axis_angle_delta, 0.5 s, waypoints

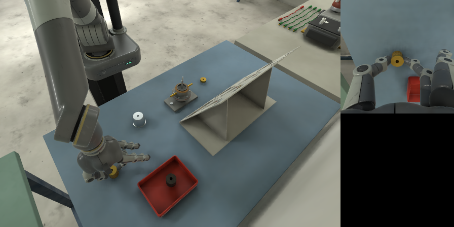R 595 -198 36, 0 0 -100, 0 100 0, 27, tips 0 -26 176, 30 111 168, 0 24 178, -30 117 163. Camera 878 -164 631, -49 35 -80, 57 82 1

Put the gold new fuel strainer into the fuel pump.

position: 0.0 0.0 0.9; rotation: -0.16 0.93 0.32 0.2; gripper: 1.3; thumb: 0.0 0.9 -0.3; index: 0.0 -0.7 0.4; middle: 0.0 -1.1 -0.4; ring: 0.0 -1.3 0.8
